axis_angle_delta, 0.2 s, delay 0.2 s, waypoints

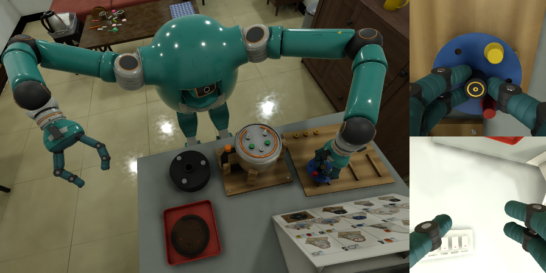R 478 -323 322, 75 39 -54, -46 89 0, 50, tips 0 -34 146, 12 33 147, -12 33 147. L 518 351 65, -1 0 -100, 100 -8 -1, 13, tips 0 16 145, 12 -14 147, -12 -14 146. Base. Camera 745 -34 784, -54 1 -84, 19 97 -11

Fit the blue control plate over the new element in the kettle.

right position: -0.1 0.1 0.0; gripper: 4.9; thumb: 0.0 0.0 0.0; index: 0.0 0.0 0.0; middle: 0.0 0.0 0.0
left position: 0.0 0.0 0.5; rotation: 0.19 -0.25 0.95 0.9; gripper: 0.0; thumb: 0.0 -1.1 -0.4; index: 0.0 0.9 -0.3; middle: 0.0 0.8 -0.3
base: 0.0 0.0 0.0
